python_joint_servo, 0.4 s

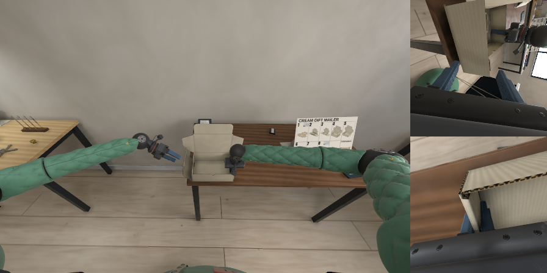R joints 65 47 -96 113 -124 73 73, 655 -171 31, 13 0 -99, 0 100 0, 8. L joints 52 60 -74 110 -63 49 3, 648 169 158, -9 -81 -58, -35 -52 78, 73. Torso joints 810. Base. Head 0 41. Camera 148 1 776, 75 0 -67, 0 -100 0
right.servo_j([1.128, 0.817, -1.671, 1.971, -2.169, 1.268, 1.273])
right.gripper.move(0.008)
left.servo_j([0.915, 1.041, -1.295, 1.928, -1.098, 0.856, 0.053])
left.gripper.move(0.073)
torso.move(0.810)
base.move(0.000, 0.000, 0.000)
head.move(0.000, 0.721)

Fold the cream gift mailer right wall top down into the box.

right.servo_j([1.126, 0.819, -1.670, 1.970, -2.167, 1.263, 1.270])
right.gripper.move(0.006)
left.servo_j([0.783, 1.039, -1.245, 1.895, -0.945, 0.681, 0.056])
